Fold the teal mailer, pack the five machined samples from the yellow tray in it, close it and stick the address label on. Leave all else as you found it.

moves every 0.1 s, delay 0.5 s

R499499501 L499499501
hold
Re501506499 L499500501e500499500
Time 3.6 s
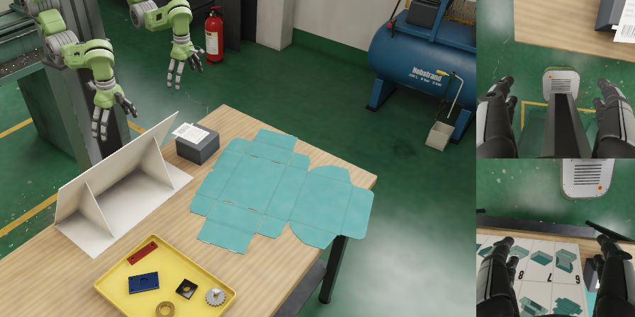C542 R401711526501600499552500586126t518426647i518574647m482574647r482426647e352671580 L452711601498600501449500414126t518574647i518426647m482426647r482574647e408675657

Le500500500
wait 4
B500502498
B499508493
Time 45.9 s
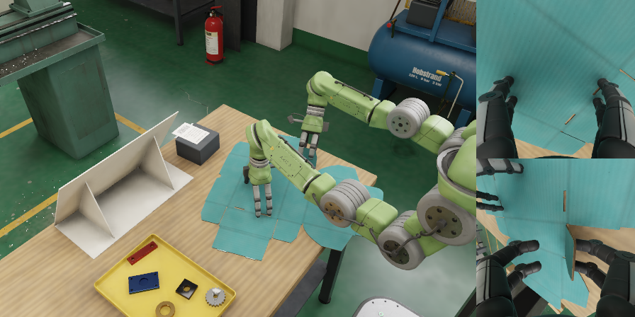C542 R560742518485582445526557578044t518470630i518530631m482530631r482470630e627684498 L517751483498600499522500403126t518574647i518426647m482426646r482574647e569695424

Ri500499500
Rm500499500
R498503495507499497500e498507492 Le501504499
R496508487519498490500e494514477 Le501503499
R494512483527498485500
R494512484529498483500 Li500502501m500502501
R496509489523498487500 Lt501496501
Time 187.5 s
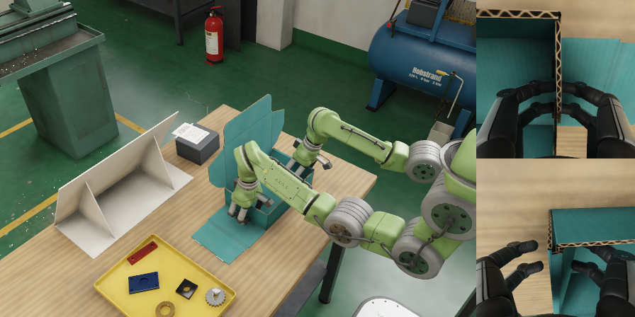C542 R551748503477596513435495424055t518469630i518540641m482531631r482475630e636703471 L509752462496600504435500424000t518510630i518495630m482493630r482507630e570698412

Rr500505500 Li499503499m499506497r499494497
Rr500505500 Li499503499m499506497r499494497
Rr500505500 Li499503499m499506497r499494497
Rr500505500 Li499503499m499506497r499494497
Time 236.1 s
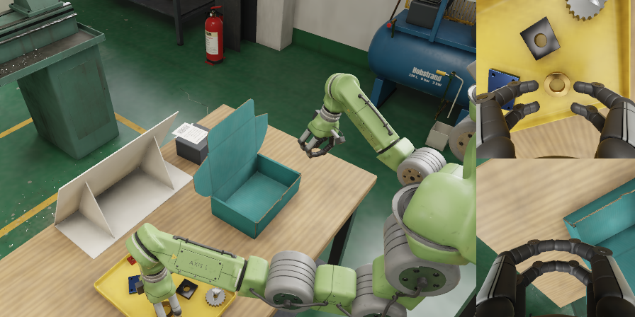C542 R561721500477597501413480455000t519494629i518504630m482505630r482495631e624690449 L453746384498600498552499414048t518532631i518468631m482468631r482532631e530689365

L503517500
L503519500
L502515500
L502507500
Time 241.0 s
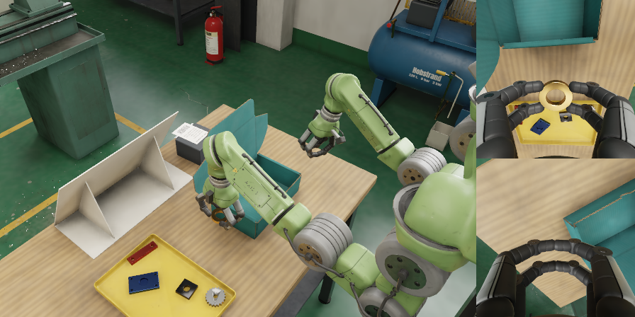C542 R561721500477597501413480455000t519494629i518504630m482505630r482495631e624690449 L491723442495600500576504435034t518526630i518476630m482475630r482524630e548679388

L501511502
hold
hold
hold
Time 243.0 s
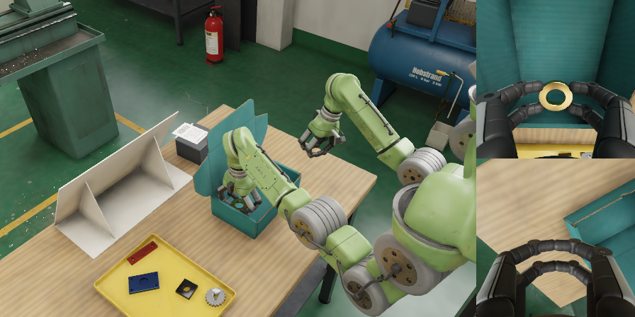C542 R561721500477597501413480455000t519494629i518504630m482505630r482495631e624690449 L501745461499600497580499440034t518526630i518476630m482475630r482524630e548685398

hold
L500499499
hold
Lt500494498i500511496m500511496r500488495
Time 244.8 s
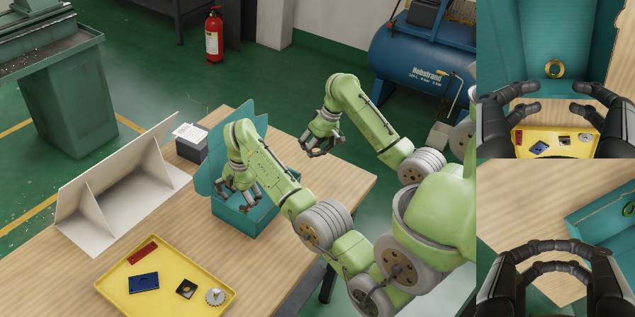C542 R561721500477597501413480455000t519494629i518504630m482505630r482495631e624690449 L498726453495600501575504434044t518530631i518471630m482470630r482529631e549679391

L474500454498533501500
L474502454497533501500
L475506455497532500500e487504486
L476510457497532500500e489503486
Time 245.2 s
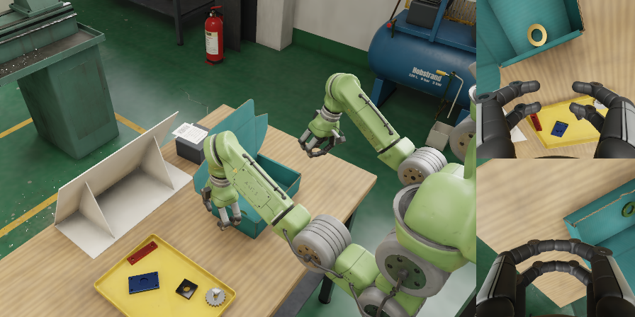C542 R561721500477597501413480455000t519494629i518504630m482505630r482495631e624690449 L486723433494600503539505408044t518530631i518470630m482470630r482530631e546683382

L481521461497532499500
L486532466497530499500
L489544475498523499500
L492549484499515499500
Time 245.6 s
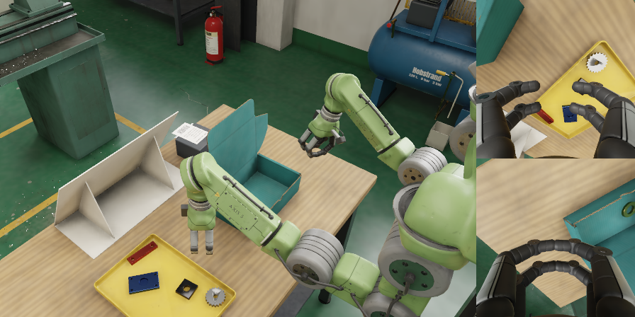C542 R561721500477597501413480455000t519494629i518504630m482505630r482495631e624690449 L477724418494600503499503400044t518530631i518470630m482470630r482530631e543686377

L496534493
L499513498
hold
L502499500500500501500
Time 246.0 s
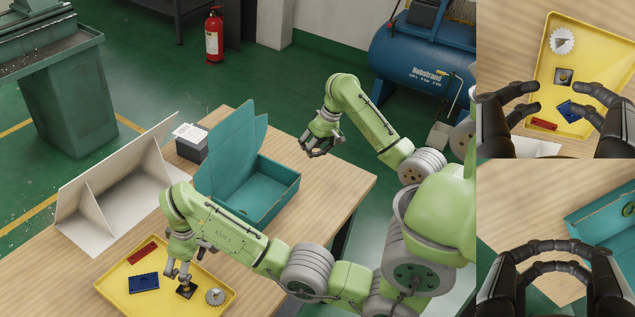C542 R561721500477597501413480455000t519494629i518504630m482505630r482495631e624690449 L469737401498600501455500411044t518530631i518470630m482470630r482530631e538693371

hold
hold
hold
hold
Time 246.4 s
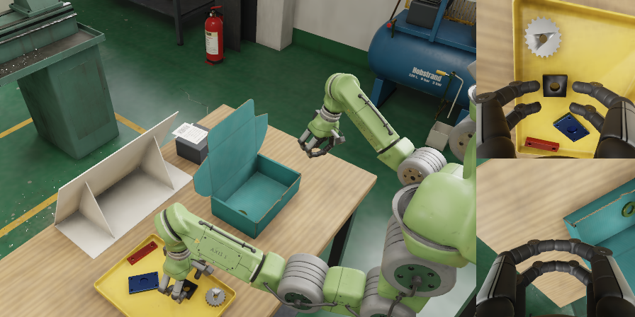C542 R561721500477597501413480455000t519494629i518504630m482505630r482495631e624690449 L468746400499600501450500414044t518530631i518470630m482470630r482530631e538698370

L501499501
hold
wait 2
L502506500t500503502i500496503m500496503r500504503
L502513500
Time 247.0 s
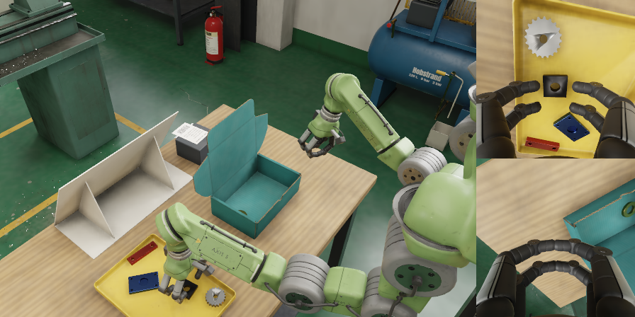C542 R561721500477597501413480455000t519494629i518504630m482505630r482495631e624690449 L468746400498600501449500414044t518530631i518470630m482470630r482530631e538698370

L502517500
L501515501t500501501
L501509501r500501500
L501503500
hold
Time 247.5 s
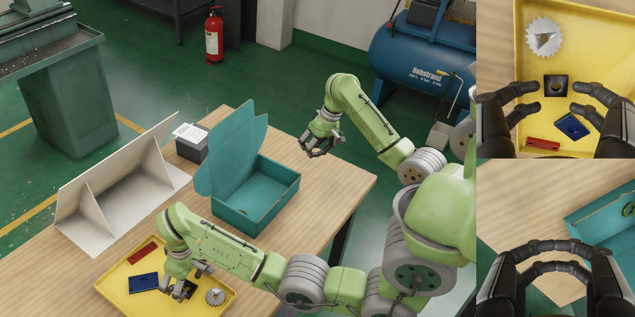C542 R561721500477597501413480455000t519494629i518504630m482505630r482495631e624690449 L468748400498600501450500414047t518532632i518468632m482468632r482531632e539699370

hold
L501500500t500497497i500502497m500502497r500498497
L500501500t500495497i500504497m500504497r500495497
L500501499t500496498i500504498m500504498
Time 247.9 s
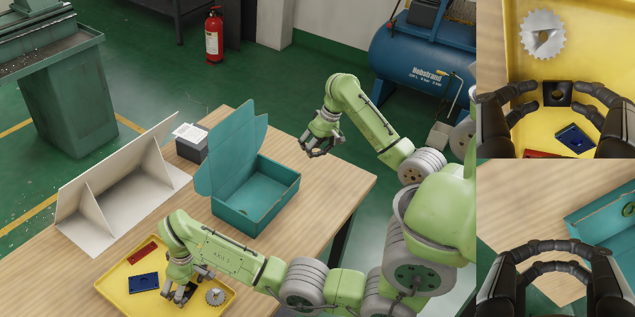C542 R561721500477597501413480455000t519494629i518504630m482505630r482495631e624690449 L468753400498600501449500414050t518533633i518467633m482467633r482534634e539701370

L500501499i500504500m500504500r500496500
Li500505500m500505500r500495500
Lt500495500i500500499m500502500r500499500
Lt500495499i500503498m500503498r500496498
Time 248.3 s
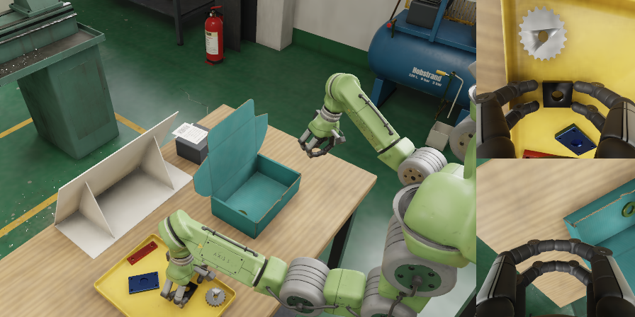C542 R561721500477597501413480455000t519494629i518504630m482505630r482495631e624690449 L469753400498600501449500414046t518531631i518469631m482469631r482532631e539702370

Lt500492498i500509496m500509496r500490496
L501499499t500490496i500516493m500516493r500485493
L501495499t500490496i500517494r500485494
L501490499i500516494
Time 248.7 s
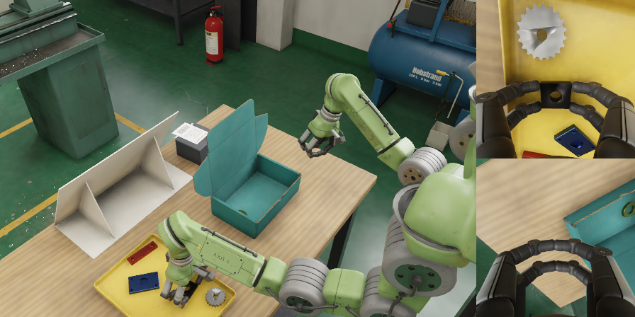C542 R561721500477597501413480455000t519494629i518504630m482505630r482495631e624690449 L468754400498600501450500414041t518528631i518471631m482472631r482529631e539702370

L500483499i500515495
L501476501
L506463506
L512453512500501501500
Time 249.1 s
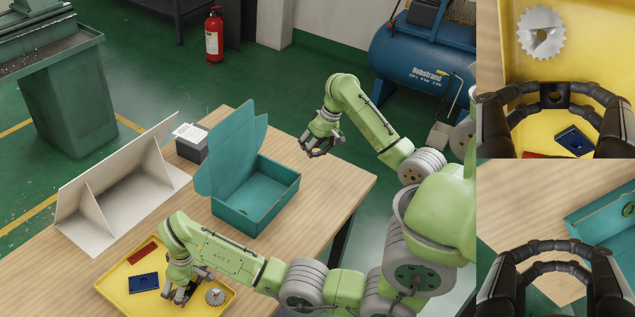C542 R561721500477597501413480455000t519494629i518504630m482505630r482495631e624690449 L468753400498600501449500414038t518526630i518472630m482473630r482527630e539702370

L519453521501502502500
L525459529501503502500
L532470536501504501500
L535478540501504501500
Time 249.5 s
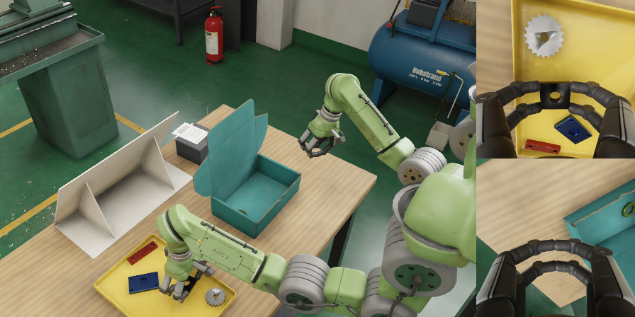C542 R561721500477597501413480455000t519494629i518504630m482505630r482495631e624690449 L469744401498600501449500414038t518526631i518472630m482473630r482527630e539697370

L537486544501503500500
L537491547501503500500
L537496547501503500500
L536500545
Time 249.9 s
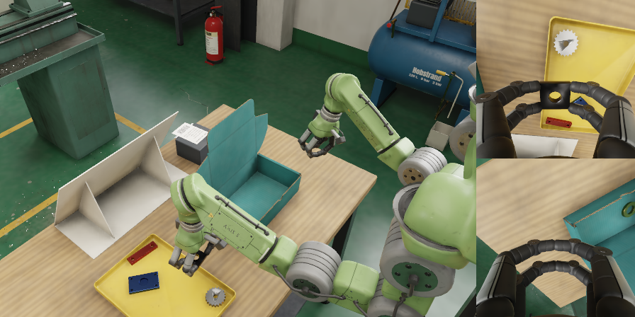C542 R561721500477597501413480455000t519494629i518504630m482505630r482495631e624690449 L478727412494600503446499416038t518526631i518472630m482473630r482527630e544689373

L535500545500502499500
L535499546500502499500
L536499546500502499500
L537500546
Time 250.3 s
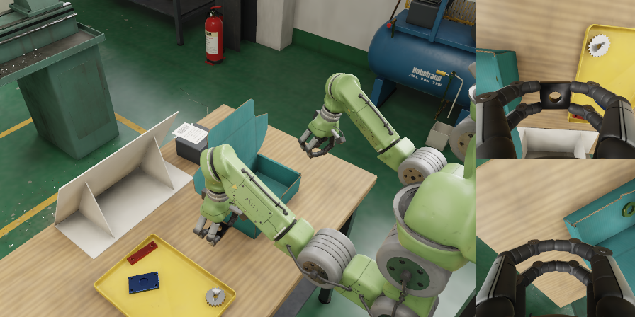C542 R561721500477597501413480455000t519494629i518504630m482505630r482495631e624690449 L493723431493600504443499418038t518526631i518472630m482473630r482527630e550686379

L536501546500501499500
L535502547500501498500
L533504548500501498500e503493534
L532508546500500498500t500490495m500514496r500486495e504495534
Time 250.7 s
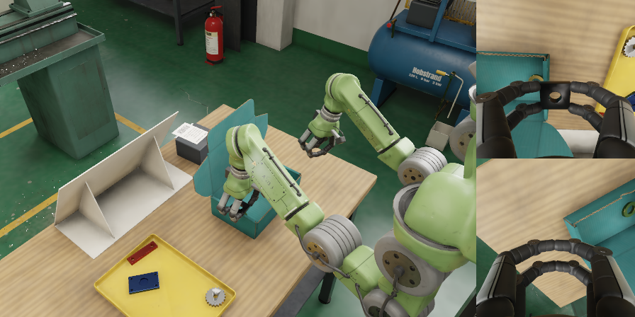C542 R561721500477597501413480455000t519494629i518504630m482505630r482495631e624690449 L507723450494600503441499420038t519526631i518472630m482473630r482527630e554683388

Re499500501 L526519537500500498500e504504527
L519528526
L510522512
L503509503
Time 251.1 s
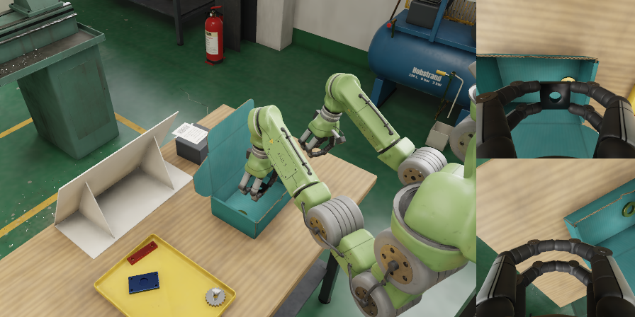C542 R561721500477597501413480455000t519494629i518504630m482505630r482495631e624690449 L521725470496600501440499420038t519526631i518472630m482473630r482527630e556679400

hold
hold
hold
hold
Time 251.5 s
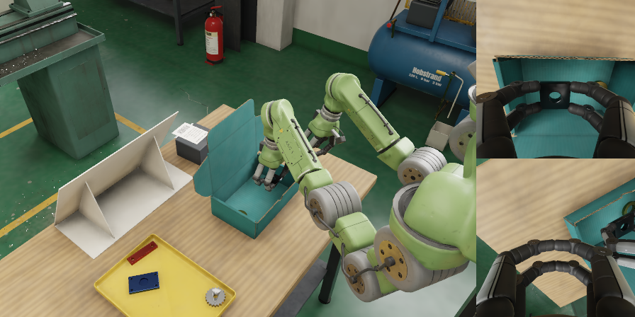C542 R561721500477597501413480455000t519494629i518504630m482505630r482495631e624690449 L530734482498600500440499420038t519526630i518472630m482472630r482527630e558681409

hold
L500499498
hold
hold
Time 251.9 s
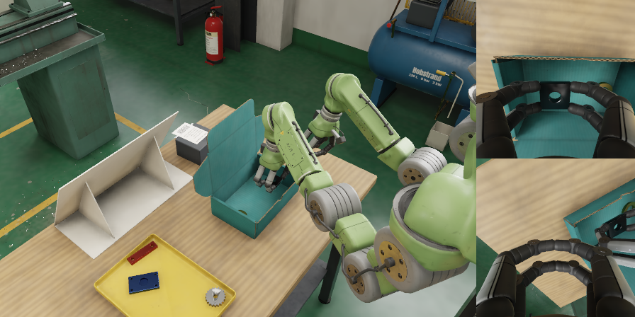C542 R561721500477597501413480455000t519494629i518504630m482505630r482495631e624690449 L530734482498600501440500420038t519526630i518472630m482472630r482527630e558682409

hold
L500512498
L500525499
L500532498
L501530499
L502529499
L502527500
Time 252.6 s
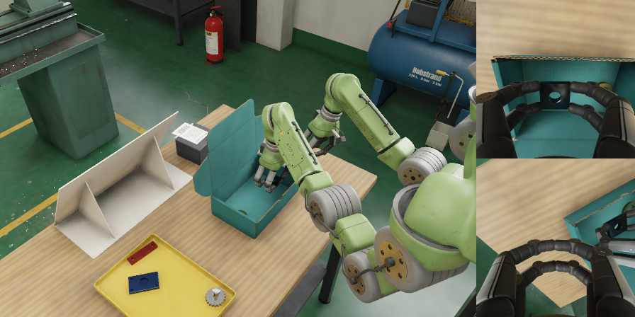C542 R561721500477597501413480455000t519494629i518504630m482505630r482495631e624690449 L530735482498600501440500420038t519526630i518472630m482472630r482527630e558683408

L500518499
L500509499
hold
L500500498
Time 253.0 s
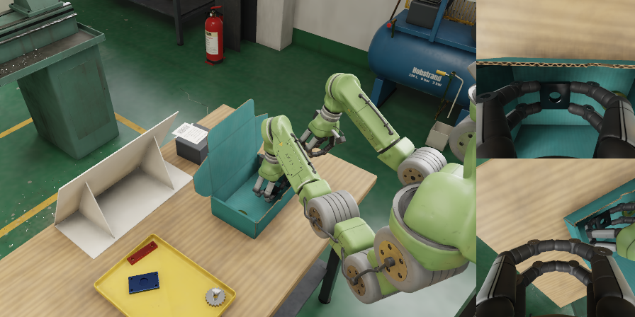C542 R561721500477597501413480455000t519494629i518504630m482505630r482495631e624690449 L530748482498600501440499420038t519526630i518472630m482472630r482527630e558689408

hold
hold
L500498499t500492496i500512496m500511496r500490497
L500496499t500497499i500504499m500504499r500496499
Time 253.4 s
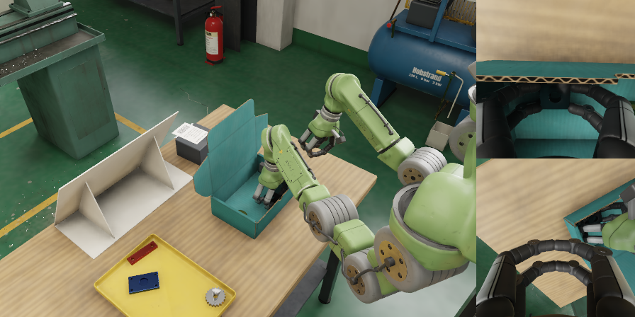C542 R561721500477597501413480455000t519494629i518504630m482505630r482495631e624690449 L530754482498600501440499420038t519526630i518472630m482472630r482527630e558691408

L501490499t500501500i500500501m500500501r500501500
L501482498t500501500i500499500m500499500
L499464493t500502500i500499500m500499500r500501500
L494448487t500502500i500498500m500498499r500502500
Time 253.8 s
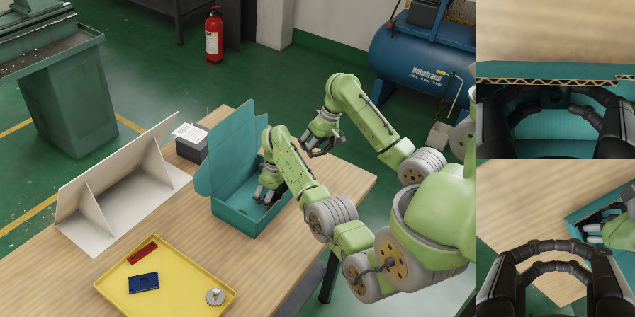C542 R561721500477597501413480455000t519494629i518504630m482505630r482495631e624690449 L530754482498600501440500420038t519526630i518472630m482472630r482527630e558691408

L485447474500500501500t500504501i500496502m500496501r500504501
L476457461501500501500t500503501i500497502
L467471452501499501500i500499500m500498501
L462481449500497501500t500501501r500501501
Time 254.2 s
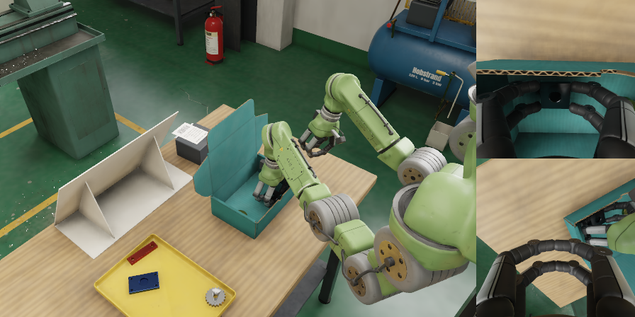C542 R561721500477597501413480455000t519494629i518504630m482505630r482495631e624690449 L530746481497600501440500420042t519528630i518470631m482470631r482529630e558688407

L460489449500494501500e490503474
L460493450500491501500e490504475
L459495449500489500500t500501500e489502477
L457495448499487500500i500500501e487499479
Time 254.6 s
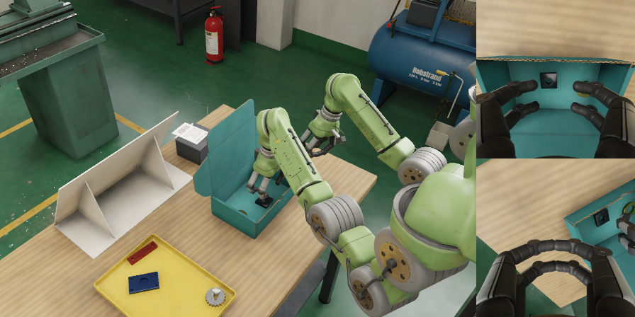C542 R561721500477597501413480455000t519494629i518504630m482505630r482495631e624690449 L521728468496600504440501420049t519532631i518467632m482467632r482532631e557683397

L456498450499486500500e485500483
L455500454500485500500e484500486
L455501454500484500500e482499487
L456500454500483500500e480498488
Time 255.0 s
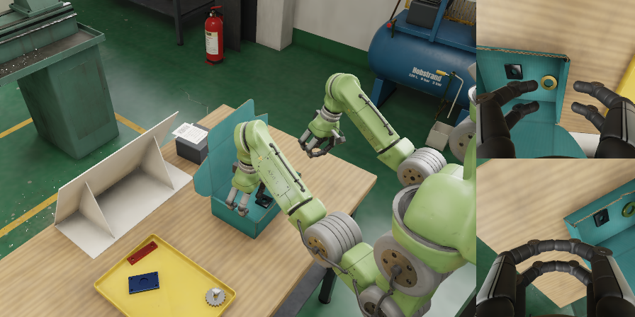C542 R561721500477597501413480455000t519494629i518504630m482505630r482495631e624690449 L504725448494600505449501414049t519532632i518467631m482467632r482533632e553685386

L455500455500483500500e477497489
L452501457500482500500e471496491
Re499499501 L447503463499482499500e463494495
L443507470499481499500
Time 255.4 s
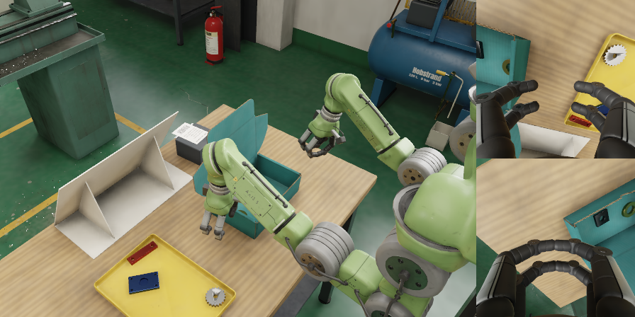C542 R561721500477597501413480455000t519494629i518504630m482505630r482495631e624690449 L485724428494600504468502405050t519533632i518467632m482467632r482533632e546684379

L442514481499481499500
L447524488498482499500
L459537495498486500500
L474546498499491501500
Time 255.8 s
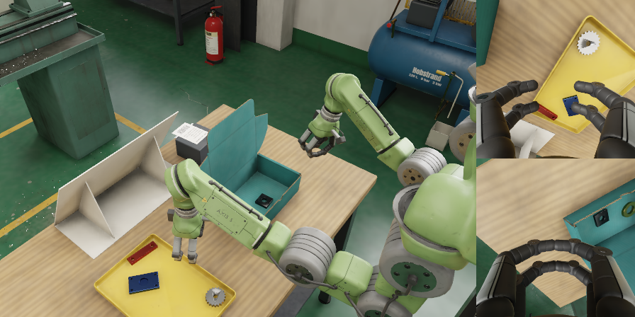C542 R561721500477597501413480455000t519494629i518504630m482505630r482495631e624690449 L465725411496600502493502400050t519533632i518467632m482467632r482533632e534682375

L489534500
L498513501
hold
L502499501
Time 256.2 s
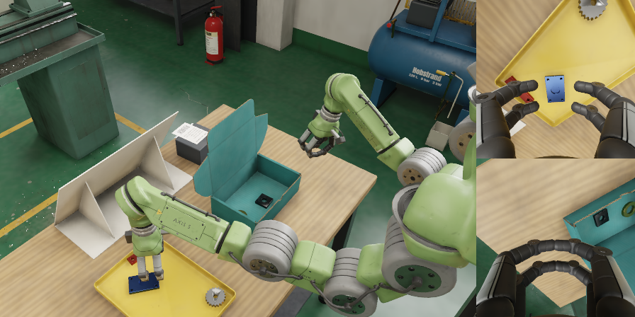C542 R560721500477597501413480455000t519494629i518504630m482505630r482495631e624690449 L443735405500600499517499401050t519533632i518467632m482467632r482533632e516678377

L501501501t500502503i500497504m500497504r500503504
L501507501t500503504i500496505m500496505r500504505
L502514501
L501518501m500499502
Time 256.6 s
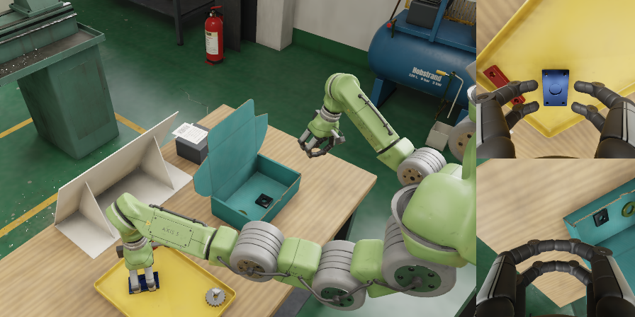C542 R561721500477597501413480455000t519494629i518504630m482505630r482495631e624690449 L440744405499600499520499402050t519533632i518467632m482467632r482533632e514680377

L500517500
L501510500
hold
L501499500t500500501
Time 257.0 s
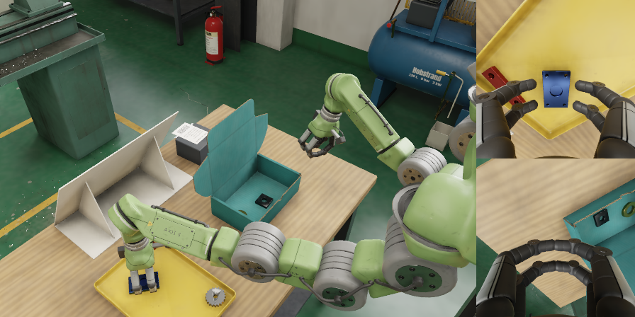C542 R561721500477597501413480455000t519494629i518504630m482505630r482495631e624690449 L440747405498600499520499402056t519536636i518463637m482463636r482537637e514682377

hold
Lt500501501
hold
hold
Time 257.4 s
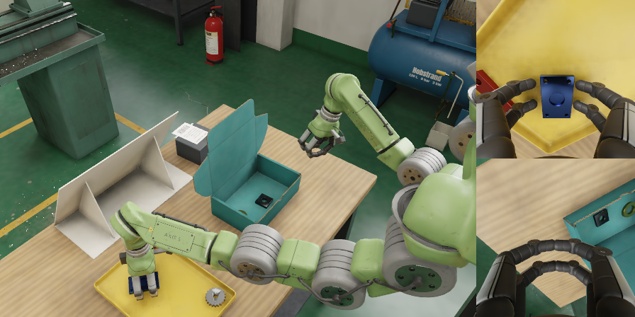C542 R561721500477597501413480455000t519494629i518504630m482505630r482495631e624690449 L440752405498600499520499402057t519536636i518463637m482463637r482537637e513683378

L502499500
L503498500
hold
L502499500
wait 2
L501501499t500496495i500505494m500505494r500495494
L502502499t500495493i500505493
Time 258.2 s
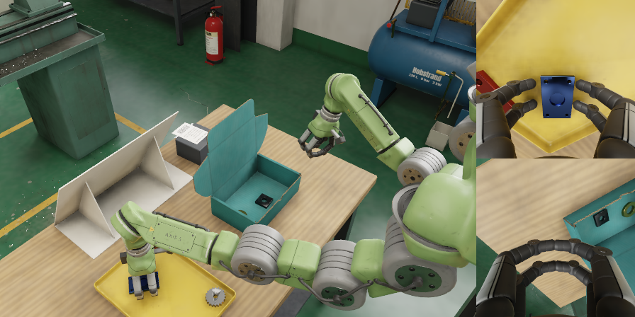C542 R561721500477597501413480455000t519494629i518504630m482505630r482495631e624690449 L440752405498600499520499402057t519537637i518463637m482463637r482537637e514683378

L502502499i500504495m500505495r500495495
L502502500i500504498m500504498r500496498
L501501500i500504499m500504499r500500499
Lt500498500i500499500m500499500r500501500
Lt500500504i500503499m500503499r500496499
Lt500496502i500509497m500509497r500489497
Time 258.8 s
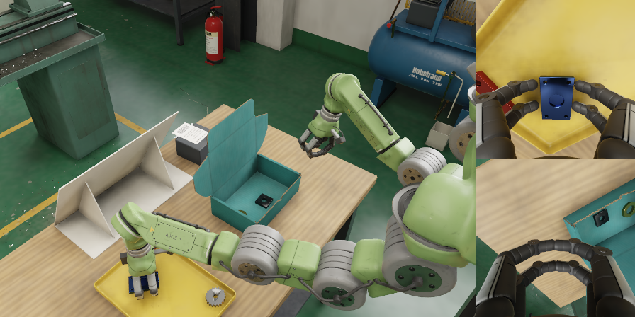C542 R561721500477597501413480455000t519494629i518504630m482505630r482495631e624690449 L440753405498600499520499402048t519532632i518468632m482468632r482532632e514684377

Lt500491500i500516494m500516494r500484495
L502496499t500490497r500484494
L503493499t500492497i500512496m500512496r500487496
L501485499t500491497r500486496
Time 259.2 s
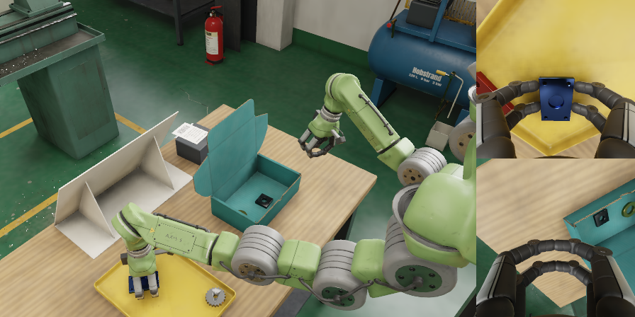C542 R561721500477597501413480455000t519494629i518504630m482505630r482495631e624690449 L440753405498600499520499402047t519532631i518469631m482469631r482533631e514684378

L501475500i500513495m500514495r500486495
L509463506500503501500
L519455512500506501500
L530457518501511501500
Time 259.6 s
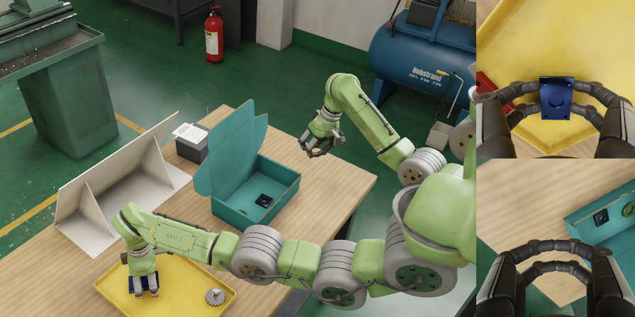C542 R561721500477597501413480455000t519494629i518504630m482505630r482495631e624690449 L441753405498600499520499402043t519531633i518472630m482472630r482530630e514684377

L538464521501515501500
L546473525501518501500t500491496i500513495m500513495r500485494e530504506
L550478528501519500500e530506507
L551484531500519500500e529505508
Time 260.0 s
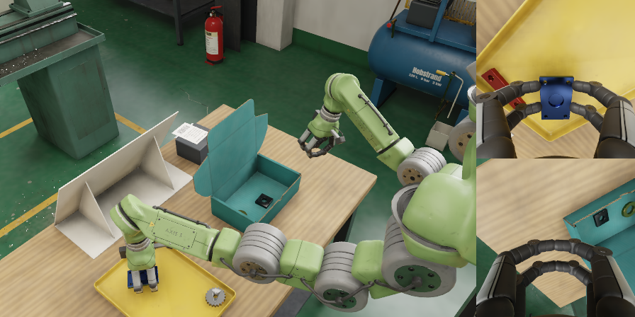C542 R560721500477597501413480455000t519494629i518504630m482505630r482495631e624690449 L442742407497600499518500402042t519530633i518472630m482472630r482530631e518680378

L548489534500519500500e527502509
L546493536500518500500
L544496538499518500500
L541496539499517500500
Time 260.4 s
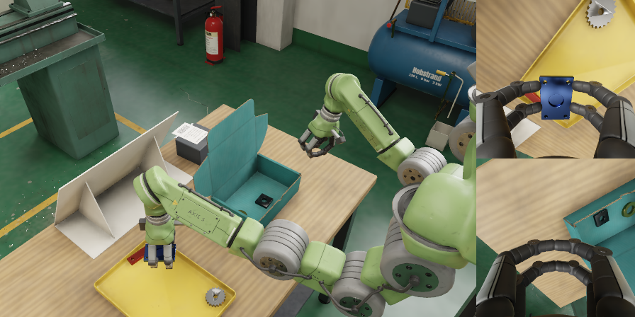C542 R561721500477597501413480455000t519494629i518504630m482505630r482495631e624690449 L458728416494600502496502400042t519530633i518472630m482472630r482530631e531682379

L538495540500516500500
L538497543500514499500
L538499546500513499500
L537501548499511499500
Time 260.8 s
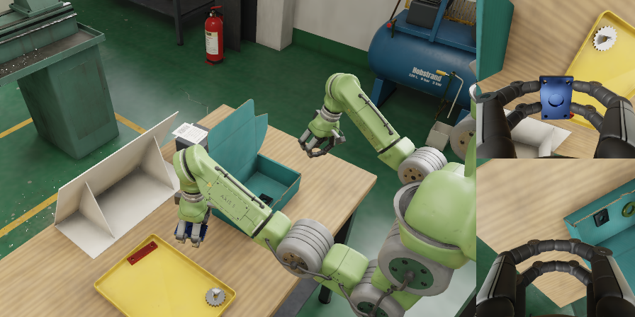C542 R561721500477597501413480455000t519494629i518504630m482505630r482495631e624690449 L478724430493600503471501404042t519530633i518472630m482472630r482530631e542683383

L536503548499509499500
L534503549500507499500t500490495i500513496m500513496r500486494e506496531
L532502549500505499500
L528503549500502498500
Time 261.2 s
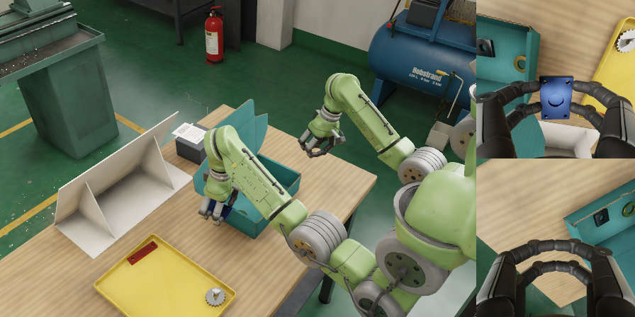C542 R561721500477597501413480455000t519494629i518504630m482505630r482495631e624690449 L494723448494600504451500413042t519530633i518472630m482472630r482529631e547682391

L523506548500501498500
L520519542500500499500t499491496r500487496
L517529534500500499500
L510523519
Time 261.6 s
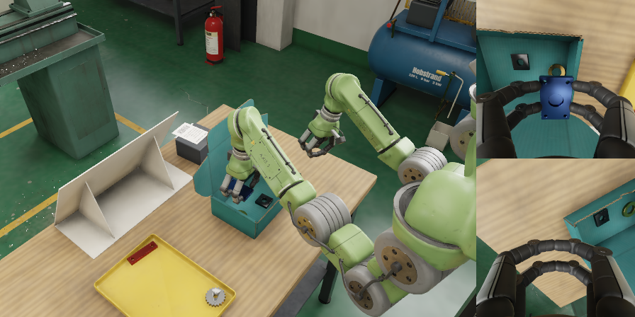C542 R561721500477597501413480455000t519494629i518504630m482505630r482495631e624690449 L508724468495600502440499420042t519530633i518472630m482472631r482529631e550679403

hold
hold
hold
L500499498
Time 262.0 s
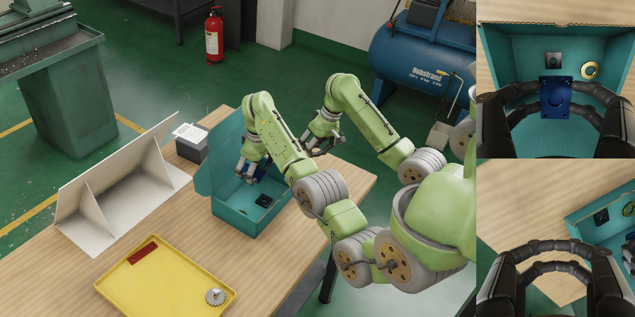C542 R561721500477597501413480455000t519494629i518504630m482505630r482495631e624690449 L518730487498600500439499421042t518529632i518471631m482471631r482529631e550675417

hold
L499500499
hold
hold
